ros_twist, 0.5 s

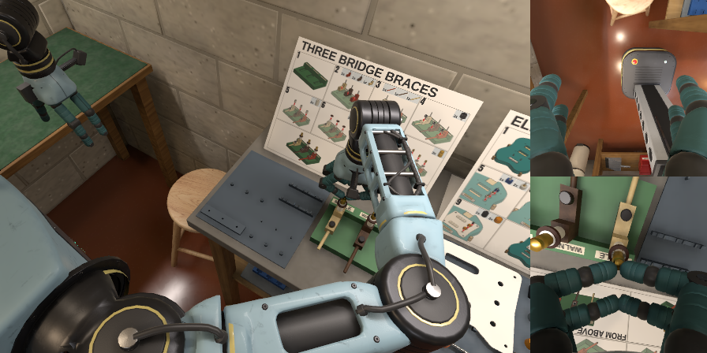R 534 -300 946, 0 0 -100, -26 97 0, 1, tips 19 -9 109, 19 9 109, -19 6 107, -19 -6 107. L 318 250 1047, 0 0 -100, 0 -100 0, 112, tips 19 66 131, 19 -66 131, -19 -66 131, -19 66 131. Base. Camera 93 -344 1553, 51 29 -81, 52 -86 2

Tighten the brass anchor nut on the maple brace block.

right_twist: {linear: {x: -0.019, y: -0.034, z: 0.000}, angular: {x: -0.02, y: 0.00, z: -2.17}}
right_gripper: {position: 0.000}
right_thumb: {thumb_x: 0.000, thumb_y: 0.000, thumb_z: 0.000}
right_index: {index_x: 0.000, index_y: 0.000, index_z: 0.000}
right_middle: {middle_x: 0.000, middle_y: 0.000, middle_z: 0.000}
right_ring: {ring_x: 0.000, ring_y: 0.000, ring_z: 0.000}
left_twist: {linear: {x: 0.000, y: 0.000, z: 0.000}, angular: {x: 0.00, y: 0.00, z: 0.00}}
left_gripper: {position: 0.112}
left_thumb: {thumb_x: 0.000, thumb_y: 0.000, thumb_z: 0.000}
left_index: {index_x: 0.000, index_y: 0.000, index_z: 0.000}
left_middle: {middle_x: 0.000, middle_y: 0.000, middle_z: 0.000}
left_ring: {ring_x: 0.000, ring_y: 0.000, ring_z: 0.000}
cmd_vel: {linear: {x: 0.000, y: 0.000}, angular: {z: 0.000}}
